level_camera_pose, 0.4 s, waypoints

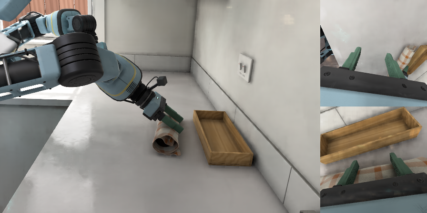R 82 375 913, 82 57 -5, -6 0 -100, 77. L -222 300 1179, 32 92 -23, 94 -34 -5, 60. Base. Camera 433, 2 33 94, 100 -6 0
R520594478582557495494500400077 L445575545532592477594466495060 B500500500

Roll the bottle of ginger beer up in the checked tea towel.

R528593478582557495494500400077 L445575545532592477594466495061
